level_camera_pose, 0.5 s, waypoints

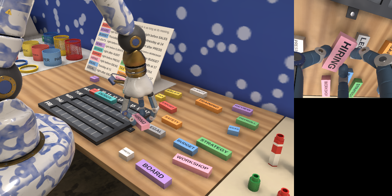R -11 431 742, 11 99 6, 84 -13 52, 33, tips 0 -30 147, 18 12 146, -18 11 147. Base. Camera 514, 0 44 90, 100 -1 0
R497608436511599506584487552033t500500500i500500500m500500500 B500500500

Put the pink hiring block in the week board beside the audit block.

R465608476509599508575488565018t500510497i499494498m501494499
